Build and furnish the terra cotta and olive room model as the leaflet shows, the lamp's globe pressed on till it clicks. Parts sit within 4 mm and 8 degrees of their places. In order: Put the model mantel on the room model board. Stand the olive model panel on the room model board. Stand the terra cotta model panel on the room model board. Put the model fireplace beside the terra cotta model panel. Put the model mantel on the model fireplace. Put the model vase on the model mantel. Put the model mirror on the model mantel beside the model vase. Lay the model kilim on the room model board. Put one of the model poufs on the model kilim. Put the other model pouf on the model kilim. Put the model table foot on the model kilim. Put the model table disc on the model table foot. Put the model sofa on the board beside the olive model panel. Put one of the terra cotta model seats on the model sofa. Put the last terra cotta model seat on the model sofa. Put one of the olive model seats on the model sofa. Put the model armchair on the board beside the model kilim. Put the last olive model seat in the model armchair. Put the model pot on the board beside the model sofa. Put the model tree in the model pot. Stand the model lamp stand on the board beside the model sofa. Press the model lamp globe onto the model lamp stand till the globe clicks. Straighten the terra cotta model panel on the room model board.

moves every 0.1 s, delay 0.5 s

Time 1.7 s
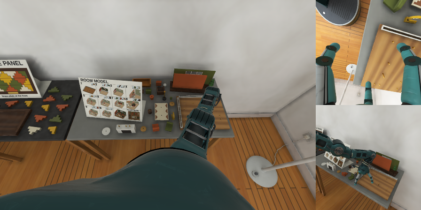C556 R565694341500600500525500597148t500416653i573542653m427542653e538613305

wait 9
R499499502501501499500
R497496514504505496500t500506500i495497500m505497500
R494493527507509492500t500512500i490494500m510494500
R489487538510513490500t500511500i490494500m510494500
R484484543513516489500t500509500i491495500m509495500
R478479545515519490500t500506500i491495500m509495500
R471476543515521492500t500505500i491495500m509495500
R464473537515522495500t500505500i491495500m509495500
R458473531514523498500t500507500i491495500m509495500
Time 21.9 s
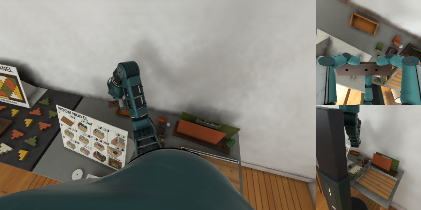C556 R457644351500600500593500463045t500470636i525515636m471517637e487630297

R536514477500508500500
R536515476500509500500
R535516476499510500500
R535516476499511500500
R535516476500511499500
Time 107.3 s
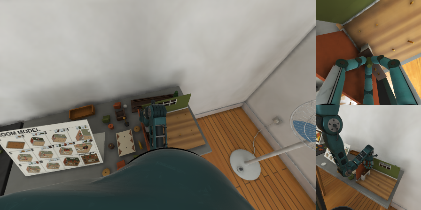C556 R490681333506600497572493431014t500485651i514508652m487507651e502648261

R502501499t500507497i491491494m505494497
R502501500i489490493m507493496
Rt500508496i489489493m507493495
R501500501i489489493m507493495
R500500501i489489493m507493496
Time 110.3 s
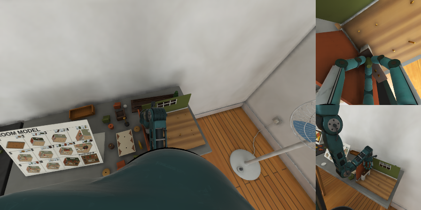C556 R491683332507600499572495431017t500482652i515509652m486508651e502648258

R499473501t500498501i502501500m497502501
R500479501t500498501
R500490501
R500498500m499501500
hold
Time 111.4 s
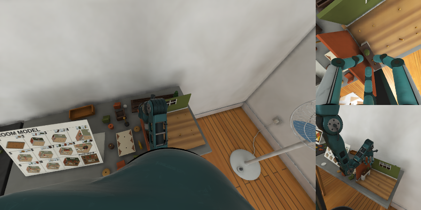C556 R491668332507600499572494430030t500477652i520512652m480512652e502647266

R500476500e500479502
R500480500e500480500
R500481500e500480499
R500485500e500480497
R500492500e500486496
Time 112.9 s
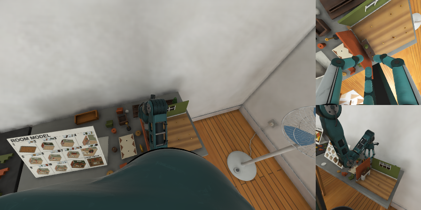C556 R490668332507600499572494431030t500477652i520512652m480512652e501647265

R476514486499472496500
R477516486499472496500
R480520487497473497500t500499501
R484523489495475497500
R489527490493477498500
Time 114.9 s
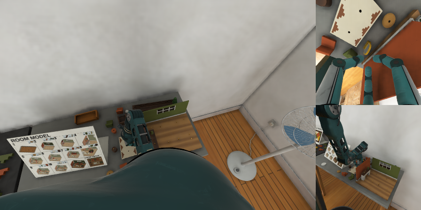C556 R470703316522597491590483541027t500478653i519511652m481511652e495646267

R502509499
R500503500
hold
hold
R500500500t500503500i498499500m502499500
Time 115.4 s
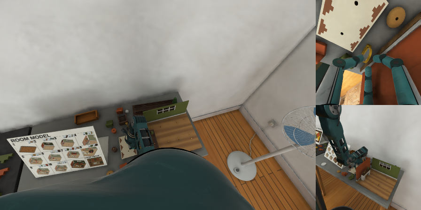C556 R473717315523597491590483541027t500478653i519511652m481511652e496647265

R501501500t500505500i496498500m504498500
Rt500505500
R500499501t500505500i496498500m504497500
R499500501t500505500i496498500m504497500
Rt500505500i496498500m504497500
Rt500505500i496497500m505497500
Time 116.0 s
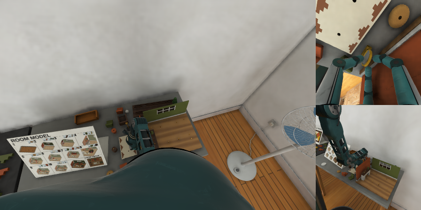C556 R474718315523597491590483541025t500479653i519511652m482511652e496647265

R501499500t500500499i495497500m505497500
R501500500t500500499m506497499
R500499500i494497499m501500499
R498489501i494497499
R496478503501499500500
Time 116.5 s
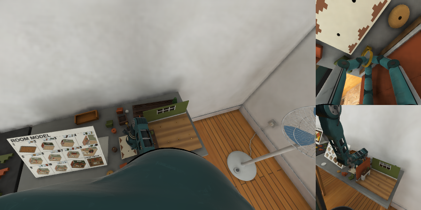C556 R474718315523597491590483540012t500487653i513508653m487507653e496646265

R493472503505496501500t500504498i496498498m505497498
R490469502510493502500t500509496i492495494m511493494
R489466502515488502500t500514493i486492490m516490490
R489464505518483502500t500515493i485492490
R492463507519479500500m513492492
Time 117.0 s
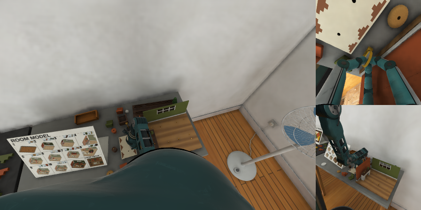C556 R473715315522597492590483541007t500485653i508505653m490506653e496647265

R496463509519477498500t500514493
R501466510519476497500m512492493
R504469509519476496500m512492492
R504473506518476494500
R502476505517475493500i487491491m512492492
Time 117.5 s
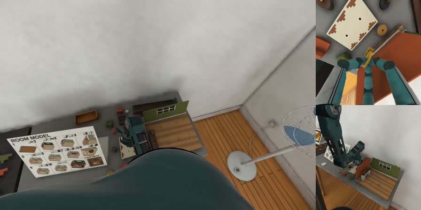C556 R468697319518596521580474554002t500486653i506503652m494504651e498648256

R503480505516474491500i487491491m511492493
R506483506515475489500i487491491m511492493
R509487507513475487500i487491491m511492493
R512490506511475485500i487491491m511491492
R514493506509476483500i487491491m511491492
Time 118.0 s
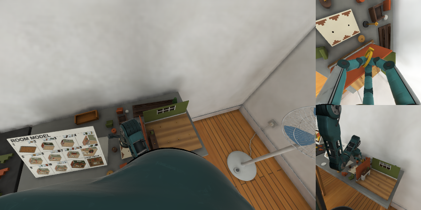C556 R468679324506581559547446570002t500486653i506503652m494504651e501649248

R515496505507476482500i488491491m511491492
R516498504505476481500i488491491m511491492
R517498503504477480500t500514492i488490491m510491493
R518496503502477479500i488490491m510491493
R518495503501477478500i488490491m510491493
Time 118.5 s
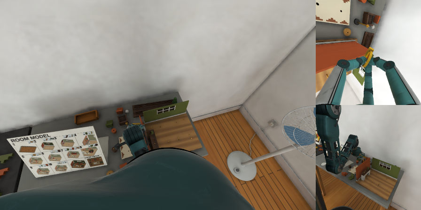C556 R473671328489565575498424565002t500486653i506503652m494504651e504649242

R517497501499478478500i488490492m510491493
R517500499496479478500i488490492m510491493
R515503497493479479500i488490492m510491493
R513506495491478480500i488490491m510490493
R510507492489478480500i489490491m510490493
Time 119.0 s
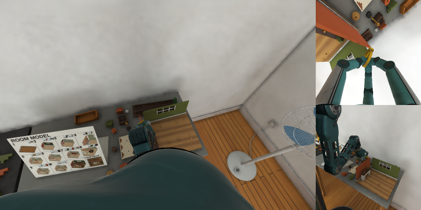C556 R482669330479566573444431546002t500486652i506503651m494504651e504649241

R507508490488478481500t500515492i489489491m510490493
R504508490489478483500i489489491m514492490
R504507490490479485500i489489492m514492491
R504508489490480486500i489489492
R503511489490482488500i489489491m513492491
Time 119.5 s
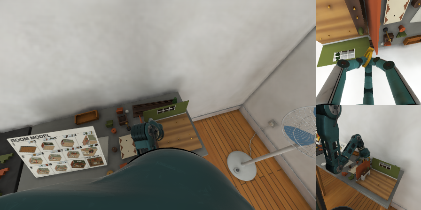C556 R490670328481581555409464520002t500486652i506503652m494504651e503649245

R502517490490485490500i489489491m513492491
R502523493490489491500i489489492m513492491
R501526497493494494500i490489492m513491491
R500525500496498498500i490489492m513491491
R499516500i490489492m513491491
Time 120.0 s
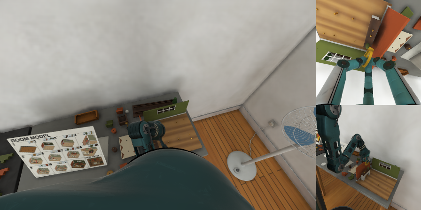C556 R493675321490595531401494486002t500486652i506503652m494504651e503649246

Ri490489492m513491491
Ri490489492m513491491
Ri490489492m513491491
R500500500500500500500i490489492m513490490
R500502498499500499500i490489492m513490490
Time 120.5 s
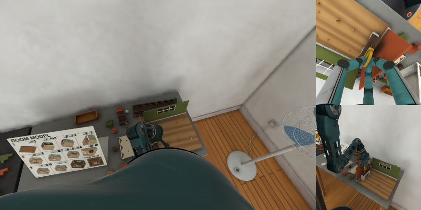C556 R494688318497599516404502472002t500486652i506503652m494504651e503649245

R500503497499501498500i490489492m513490490
R500503498499501498500i491489492m513490490
R500503499i491489492m513490490
R500504500i491489492m513490490
R500505501i491489492m513490490
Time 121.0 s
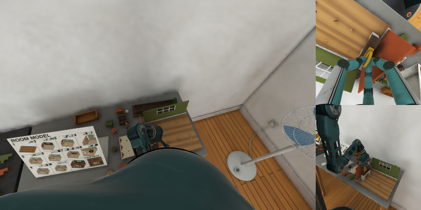C556 R494688318497599517404502472002t500486652i506503652m494503651e503649245

R500505501i485492490m512490490
R500505500m512490490
R500505500m512490491
R500505500
R500503500
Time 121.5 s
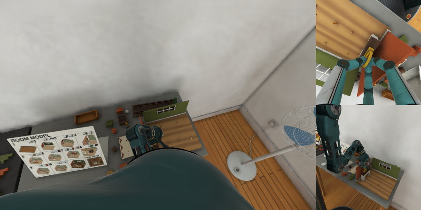C556 R494691317499599515404503473002t500486652i506503651m494503651e503649245

R500501500
hold
hold
Rt500508496i493496495m507496496
R500501500t500500501i499500500m501500500
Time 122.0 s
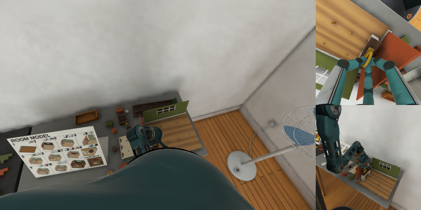C556 R494693318499599515404503473002t500486652i506503651m494504650e503649245

R500500500t500499500i501500500m499500500
R500498500t500499500i501501500m499501500
R500490500t500499499i502501500m498501500
R501481500t500498499i502501499m498501499
R501473500t500492499i511506500m490506500
R501470500m490506501
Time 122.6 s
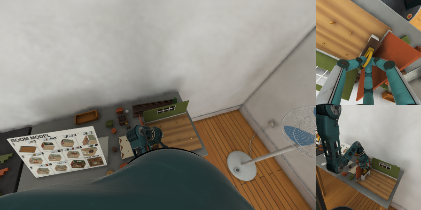C556 R494693318499599515404503473005t500484653i507504652m493504651e503649245

R500481500t500496500
R500494500t500501500i504502501
hold
hold
R498491500504502503500t500497500i504502500m496502500
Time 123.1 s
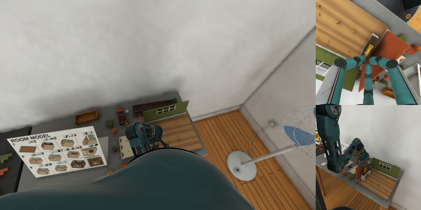C556 R494682318499599516404503473021t500477652i515509651m485509651e502649247

R495481499507503506500t500491500i508505500m491505500
R492477497510505509500t500486500i513507500m487507500
R489478497511508513500t500483500i515509500m485509500
R485480497512510517500t500482500i516509500m484509500
R480482497511513520500t500482500i516509500m484509500
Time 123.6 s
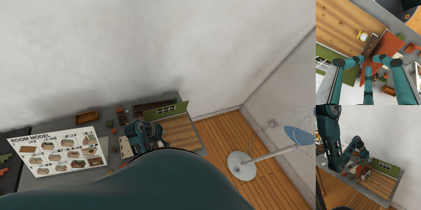C556 R494679318498598518403502474028t500477652i519511652m481511652e502649247

R474486496510514523500t500482500i516509500m484509500
R471490497508515525500t500483500i517510500m483510500
R470494496505517526500t500483500i517510500m483510500
R470497495502518526500t500483500i516509500m484510500
R472501497498519525500t500482500i516509500m484509500
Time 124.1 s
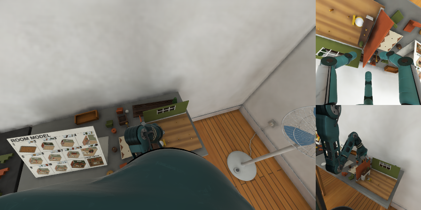C556 R486668317478589540403480489076t500453652i540523653m461523652e504649242

R474506499494520524500t500488501i513507500m487507500
R477513500491521521500t500493501
R479520501488522519500t500495500
R481524502485522516500t500496499
R483526502483523514500t500499499
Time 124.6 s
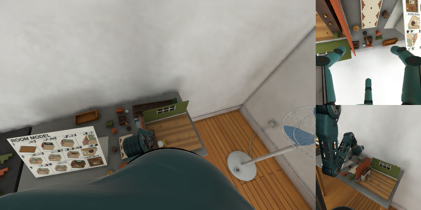C556 R469664315457569558423438516134t500425653i565538653m435538653e508648236

R485527503482523512500
R486527504481523510500
R486527504480523508500
R485527504479523505500
R485528504478522502500
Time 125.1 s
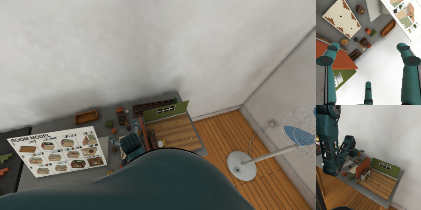C556 R458675316460569561463427557148t500415653i573542653m427542652e506649240

R485529504477520500500
R487530504477518497500
R489530505477515494500
R492527504478510492500
R495525503479507491500
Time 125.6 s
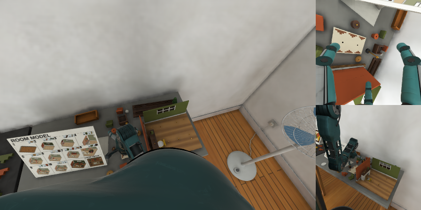C556 R450691318474585546504453588148t500416652i573542653m427542652e499649252

R497524502483503491500
R499524500488500493500
R500525499
R500524499
R500515499500500500500
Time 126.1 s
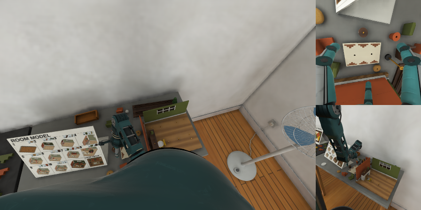C556 R445707319494599511525491596148t500416652i573542653m427542652e487643273

hold
hold
hold
R501509500
R501518500500499500500
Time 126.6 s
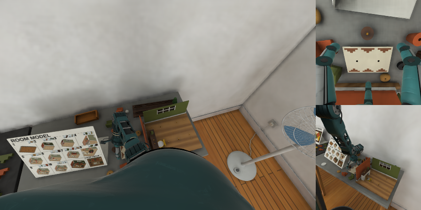C556 R445719318500600500525500597148t500416652i573542653m427542652e481637283

R501519499
R500515499
R500509499
hold
hold
hold
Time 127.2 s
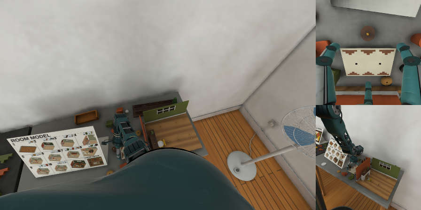C556 R445724318500600500524500597148t500416652i573542653m427542652e479635286

R500490501
R499481501
R500476500
R501476499
R501484499
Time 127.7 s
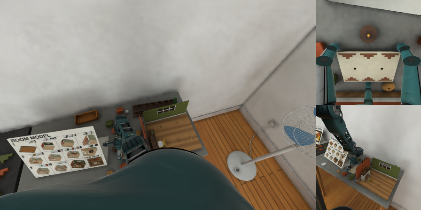C556 R445727318500600500524500597148t500416652i573542653m427542652e478634287

hold
hold
hold
R502485499503505503500t500503500i498499500m502499500
R505470496506510505500t500509500i493496499m507496500
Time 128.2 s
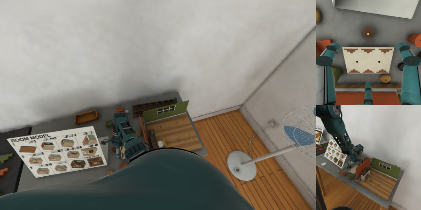C556 R445717318500600500524500597148t500416652i573542653m427542652e481638281

R510464490508515506500t500512500i490494499m510494500
R515464486509520508500t500510500i491495499m510494500
R519461484506525508500t500507500i490494500m509495500
R522456483502529507500t500505500i489494500m510494500
R524455483500531505500t500505500i489494500m510494500
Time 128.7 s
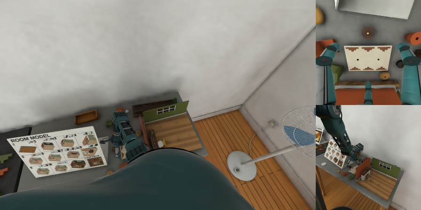C556 R446712318497600503529498596148t500418653i571541653m429541653e486642274

R526455482499532504500t500506500i490494500m510494500
R532459484500532503500t500507500i489494500m510494500
R540464487501532501500t500508500i489494500m510494500
R548474492501532498500t500508500i490494500m510494500
R554484498502532496500t500509500i490494500m510494500
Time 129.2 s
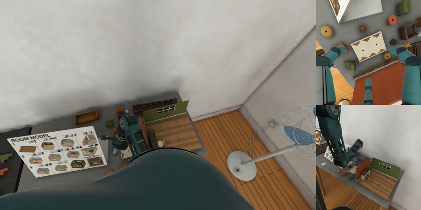C556 R454690311490598517567494574114t500432653i555532652m444532653e499649254

R555496505502530494500t500509500i491495500m510494500
R554508511501529492500t500509500i496497500m505497500
R549520516501530493500t500511500i497498500m504497500
R542529520503531494500t500512500i498499500
R535536524504530494500t500502499i495497499m506497499
